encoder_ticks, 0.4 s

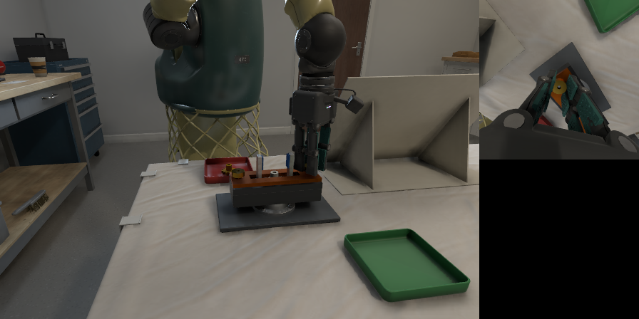R joints 135 -6 3 106 5 -29 167, 725 -151 107, 0 1 -100, 26 -97 0, 21. Torso joints 591. Base. Camera 1126 -552 334, -80 47 -37, 51 86 -1
3587,1980,2081,3254,2106,1720,3945,21,591,0,0,2048

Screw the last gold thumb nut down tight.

3586,1975,2078,3252,2107,1716,3948,36,591,0,0,2048
